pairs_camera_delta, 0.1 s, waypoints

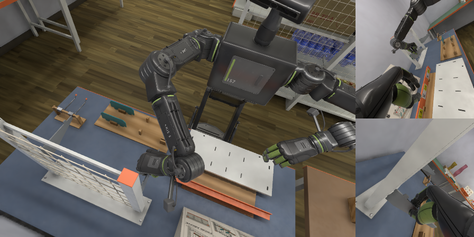R -102 187 651, -14 42 90, -95 -32 0, 0, tips 16 39 124, 25 52 126, 9 51 126, -10 43 56, -22 42 51. L 330 140 666, -38 56 74, 90 5 42, 11, tips 15 -34 124, 24 -59 125, 6 -60 125, -10 -40 66, -22 -39 59. Base. Camera 1632, 11 -55 -83

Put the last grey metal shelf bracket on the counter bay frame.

R: position x=-1 y=+2 z=-4 rotation rx=-0.3 ry=-0.1 rz=-0.1 thumb thumb_x=+3 thumb_y=+23 thumb_z=-10 index index_x=-3 index_y=-10 index_z=-4 middle middle_x=-4 middle_y=-12 middle_z=-7 ring ring_x=+0 ring_y=+0 ring_z=+0 little little_x=+0 little_y=+0 little_z=+0 | L: position x=+0 y=+0 z=+0 rotation rx=-0.1 ry=+0.0 rz=+0.0 grip=+1 thumb thumb_x=+0 thumb_y=+1 thumb_z=+1 index index_x=+0 index_y=-1 index_z=+0 middle middle_x=+0 middle_y=+0 middle_z=+0 ring ring_x=+0 ring_y=+0 ring_z=+0 little little_x=+0 little_y=+1 little_z=+0 | base forward=+0 left=+0 turn_left=+0.0
